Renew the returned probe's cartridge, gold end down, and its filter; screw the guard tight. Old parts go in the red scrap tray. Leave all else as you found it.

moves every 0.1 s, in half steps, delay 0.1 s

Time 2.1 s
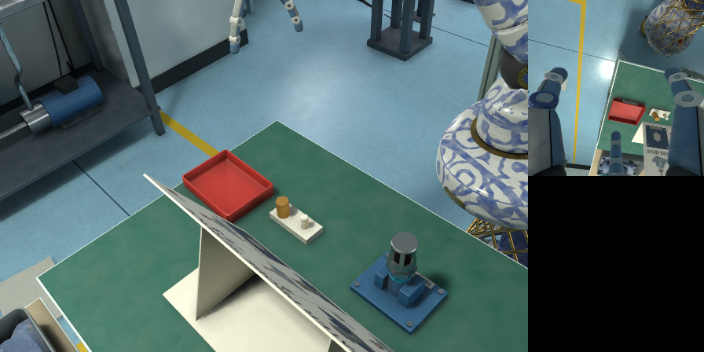C544 R476632496500600501545501411142t500418647i571541647m429541647e557573476

hold
R507500483500516500500t500506500i495497500m505497500
R519500457500540500500t500512500i490494500m510494500
R531500431500562500500i490494500m510494500
R539502411500576500500t500509499i491495499m509495499
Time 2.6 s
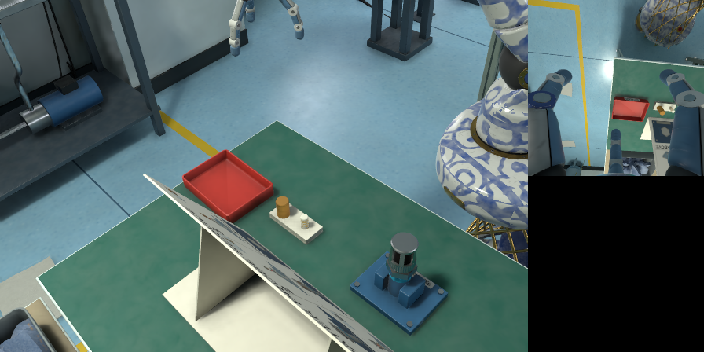C544 R479632490500600501525501403131t500427647i564536647m436536647e559571473

R544502398500584500500t500506500i491495500m509495500
R546502394499584498500t500505500i490495500m510495500
R546504397499586498500t500506500i490494500m510494500
R545506403499586498500t500507500i490494500m510494500
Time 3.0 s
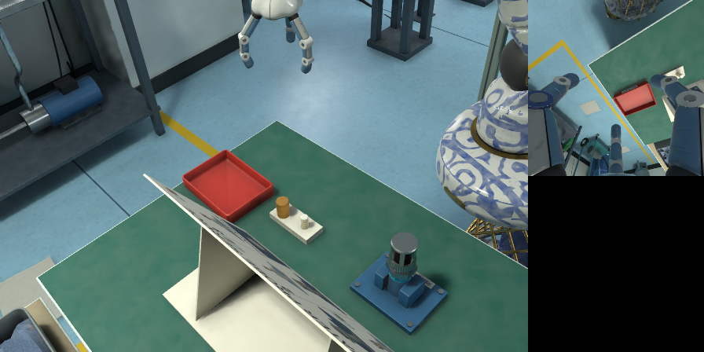C544 R490633468500600501463501407108t500435647i552530647m448530647e571564464

R544506404499584498500t500508500i490494500m510494500
R543508402499584498500t500508500i490494500m510494500
R543510400499586498500t500508500i490494500m510494500
R544508401499584498500t500508500i490494500m510494500
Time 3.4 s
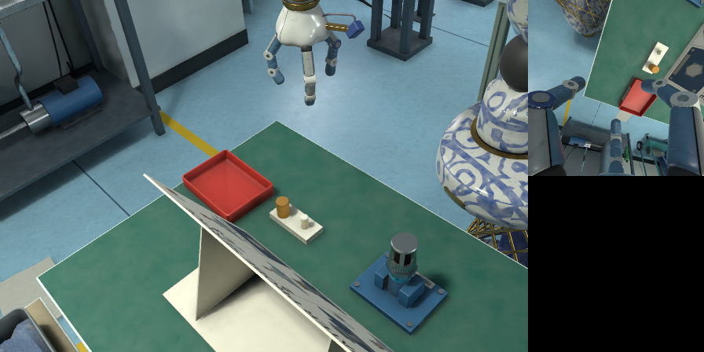C544 R501635447500600501414501449084t500444647i541523647m459523647e580561458

R544510401499584498500t500509500i495498500m505498500
R540512399498586501500t500510500i495498500m505498500
R539514398498586501500t500512500
R541514398499586498500t500503500i494496499m506496499
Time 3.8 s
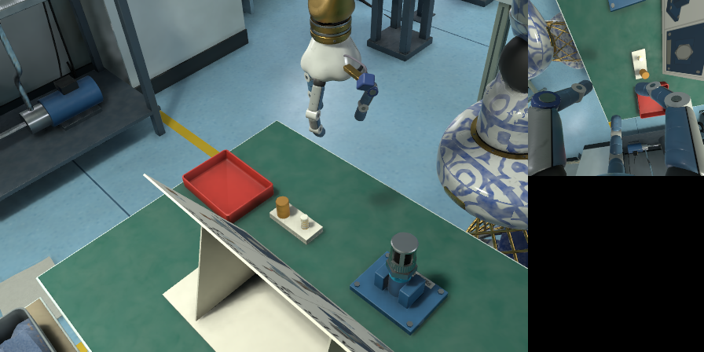C544 R512637424500600501401500511066t500456647i534520647m466520647e584560454

R546520397499586498500t500511497i483490494m517490494
R546524400498586501500t500503500i501500500m500499500
R544522404498586501500i504502501m496502501
R544520404497586500500
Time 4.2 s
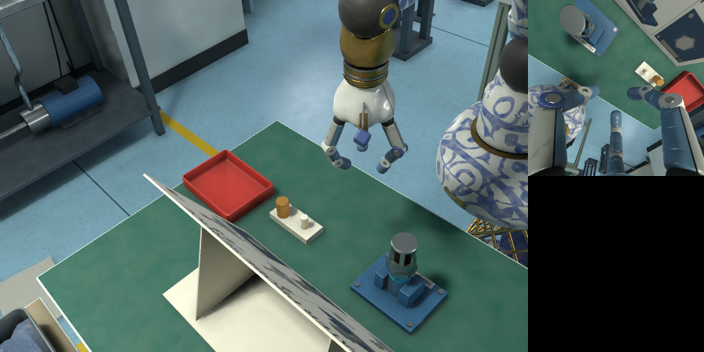C544 R522642401500600501428500569047t500464646i525515645m475514645e584560449

R544522404497586500500
R544526407498586501500
R536524419498580501500m499501500
R524520439497568500500
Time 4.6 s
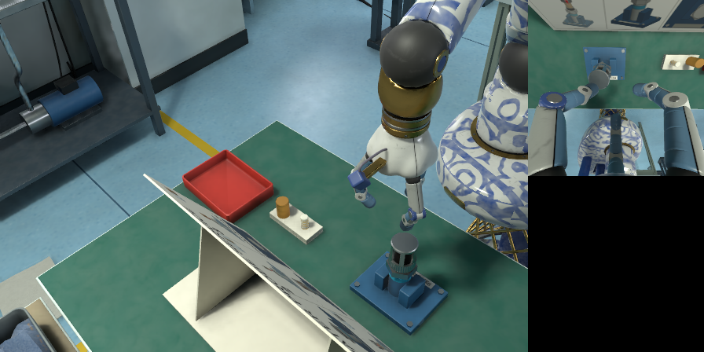C544 R532647379500600500485500599057t500463647i531518647m469518647e582562440

R514512464497546500500
hold
R502500499
R500500500500500500500
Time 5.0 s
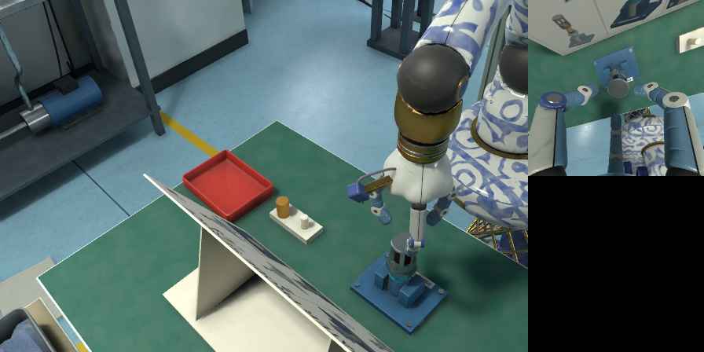C544 R534649372500600499512501599058t500463647i531518647m468519647e581564436

R500500500
hold
R498514504
R494538505
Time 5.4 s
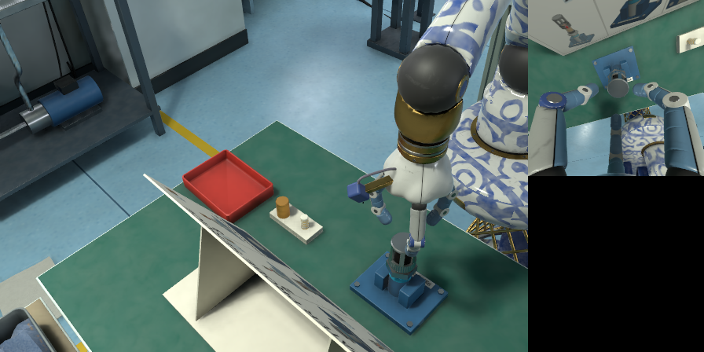C544 R534650372500600499512501599058t500463647i531518647m468519647e581564436

R494550505
R497548503
R500544500
R500540500
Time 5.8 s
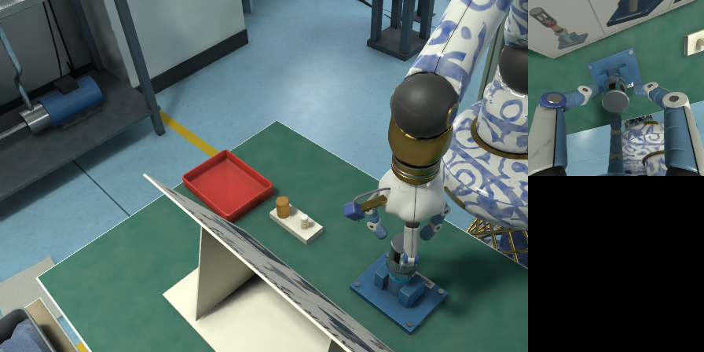C544 R533660373500600500512500599058t500463647i531518647m468519647e579565434

R501532502
R501526502t500501500i499500500
R500516500t500506500i495497500m505497500
R499506498t500512500i490494500m510494500
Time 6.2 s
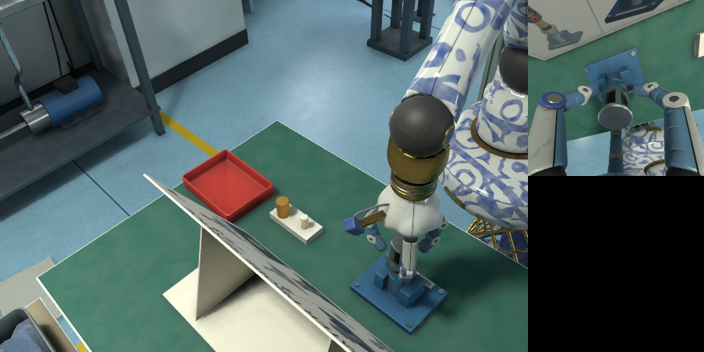C544 R533667373500600500512500599057t500463647i531518647m468519647e577567431

R500502497t500512500i490494500m510494500
Rt500505500i496498500m504497500
R500500500t500507498i491495497m509495497
Rt500513495i483490492m516491493
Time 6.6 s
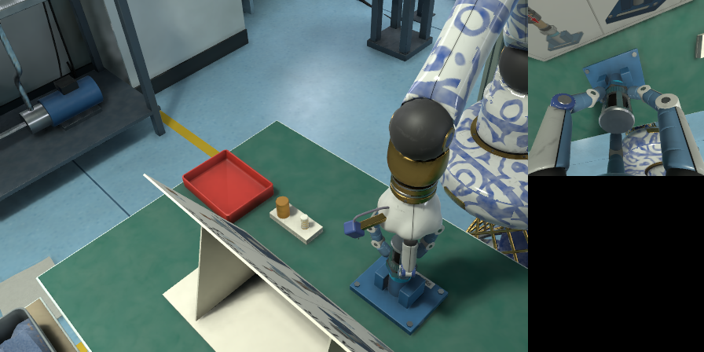C544 R533668373500600500512501599035t500475647i522513646m478513646e577567431

Rt500518492i477487488m522488489
R500498500500474500500t500514494i482489491m517490492
R500498500500432500500
R501498502500404500500t500514493i482487490m519491490
R501498502500388500500t500517492i483483488m525493488e482502516
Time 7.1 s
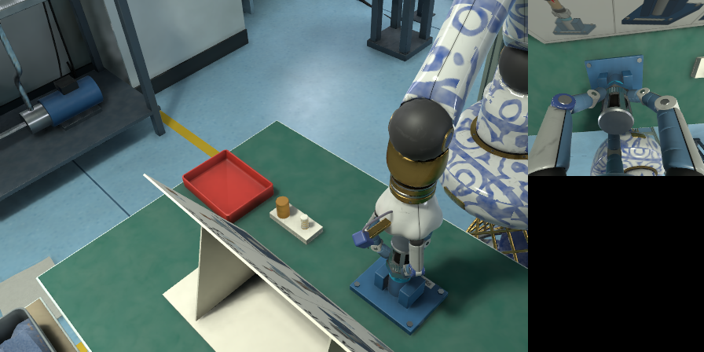C544 R533668373500600499479500598033t500476646i518515646m476508646e576567432

R501498502500382500500t500519491i482480487m528493486
R501498502500382500500t500520491i479481486m528492486
R500498500500380500500m526490486
R499498498502382499500i476483485
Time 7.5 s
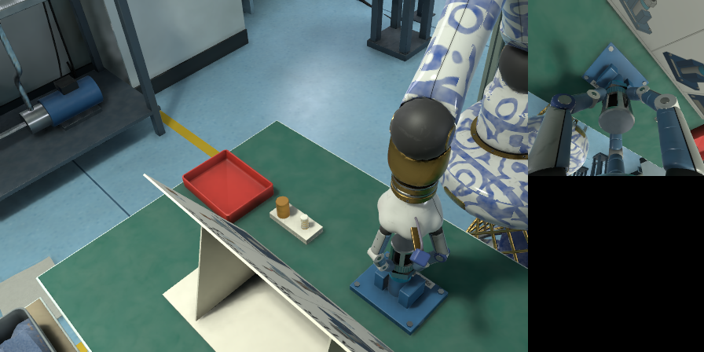C544 R534668375500600500411500546032t500476646i521512646m479512646e573567435

R499498498502382499500
R499498498499384498500
R499498498499382498500
R499498498500382500500e475506517
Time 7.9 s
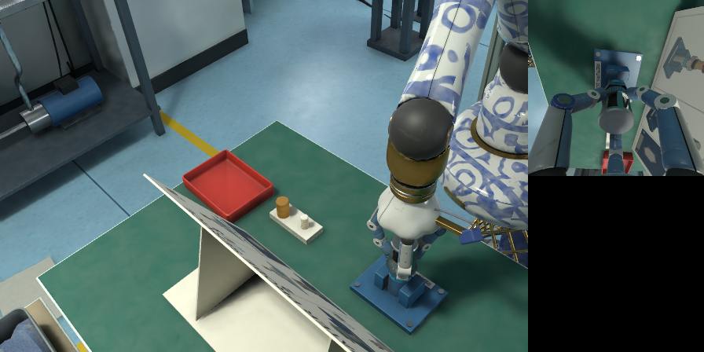C544 R533668376501600500409501458032t500476646i521512646m479512646e569568437

R499498498500382500500
R499498498500384500500
R499498498500382500500
R499498498500384500500
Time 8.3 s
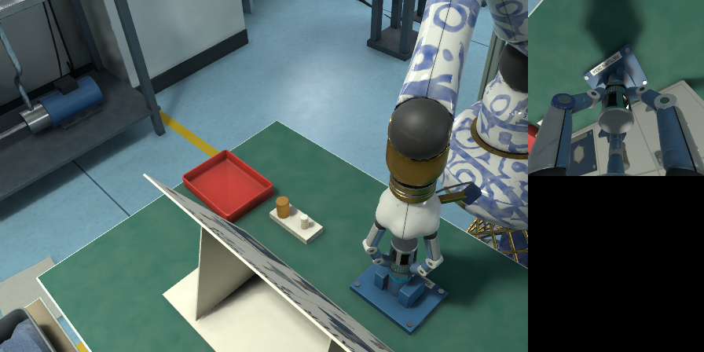C544 R531668376500600501476501403032t500476646i521512646m479512646e564569440

R499498498500384500500
R499498498500382500500e469516519
R500498500500384500500
R500498500500382500500
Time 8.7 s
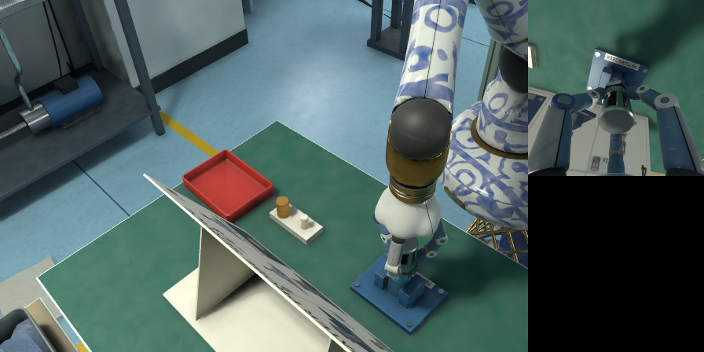C544 R530668375500600501561501421032t500476646i522512646m480512645e558572444

R500500500500382500500
R500500500500384500500
R500498500500388500500e463526521
R500498500500394500500t500519491i477484486m522489488
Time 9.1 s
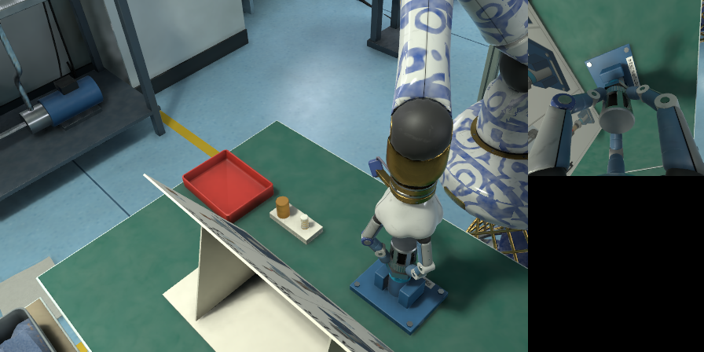C544 R531668373499600501600501497032t500476646i522512646m480512645e552576448

R498498501499426498500t500509496i488492494m511494495
Rt500499500i500499500m501500500
R500498500500522500500i501500500m499500500
R500498500500568500500t500498500i501500500m499501500
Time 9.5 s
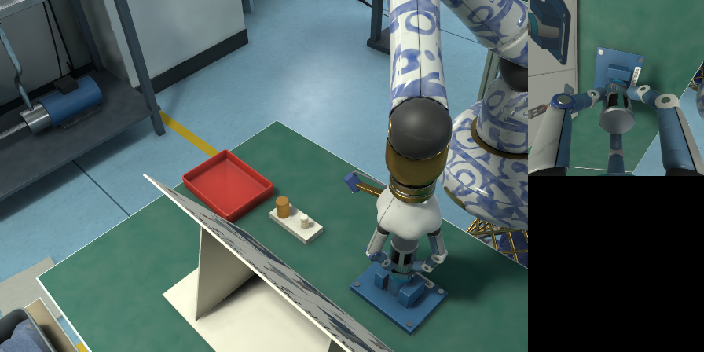C544 R531667373500600500593500537035t500475646i523513646m478513646e546580450

R500500500500598500500t500498500i501501500
R500500500500612500500t500497500i502502500m498501500
R499500498500616500500t500496500i503502500m497501500
R500498500500618500500t500497500m498501500
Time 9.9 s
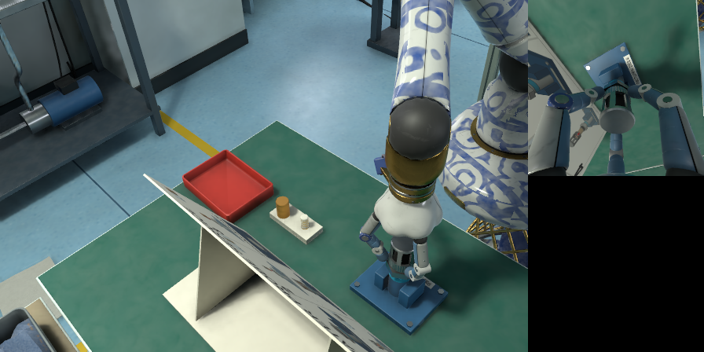C544 R530667374500600500593500463040t500472646i525514647m477514646e552576447

R501498502501614502500i501501500m498501500
R500498500500616500500t500499500m498500500e525486483
R500500500500618500500i500501500
R500500500500616500500
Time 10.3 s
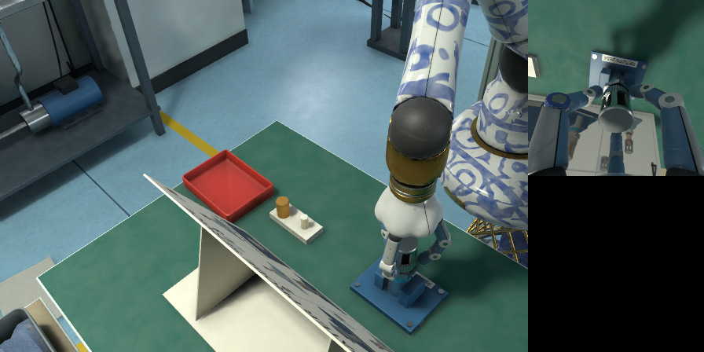C544 R531667375500600501530501405045t500469646i527515647m474515646e560571443

R500498500500616500500m499501500
R500498500500616500500
R500498500500614500500
R500500500500614500500
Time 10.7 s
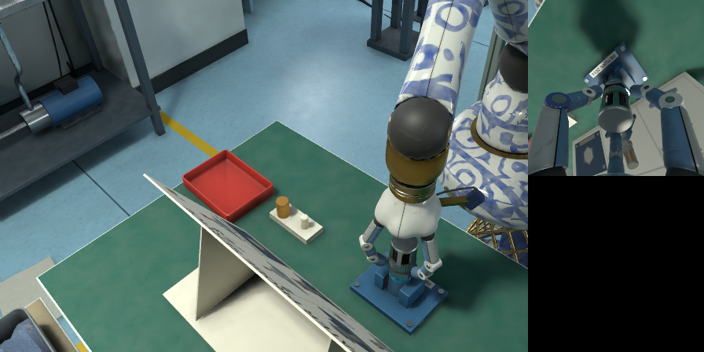C544 R532667376500600501445501416046t500469646i527515647m473516646e565569440

R500500500500618500500e515496490
R501500502500616500500
R501500502500616500500t500499500
R500500500500614500500
